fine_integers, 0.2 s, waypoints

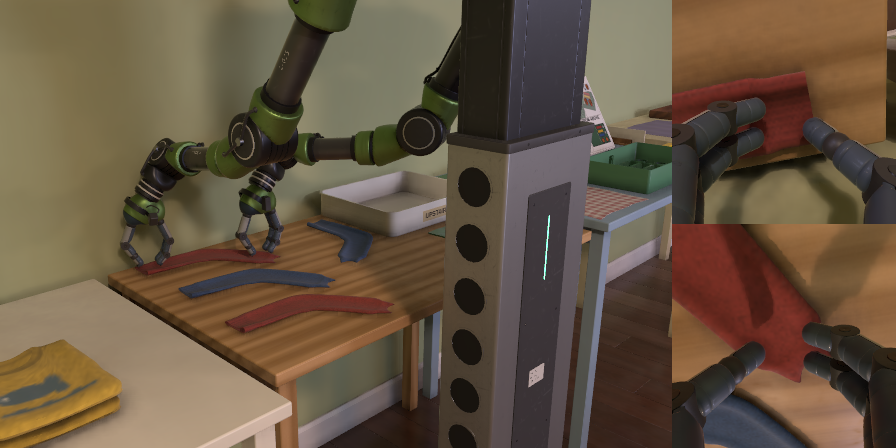R 525 86 30, 0 -1 -100, -6 -100 1, 26, tips 0 -22 145, 12 21 146, -12 21 146. L 641 314 30, -1 0 -100, 30 95 0, 26, tips 0 22 145, 12 -21 146, -12 -21 146. Base. Camera -759 980 589, 71 -63 -31, -67 -75 -1
52458,8641,3023,31337,-944,-41,2597,0,-2207,14531,1151,2100,14648,-1151,2099,14648,64064,31380,2973,-4752,-31001,11,2612,0,2207,14532,1151,-2115,14641,-1152,-2115,14641,0,0,0

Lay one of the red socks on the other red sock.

52476,8683,1601,31357,-944,-19,2621,0,-2233,14538,1151,2079,14616,-1152,2079,14615,63982,31420,1562,-4761,-31017,-6,2625,0,2188,14594,1152,-2169,14665,-1151,-2169,14666,-19,-18,0
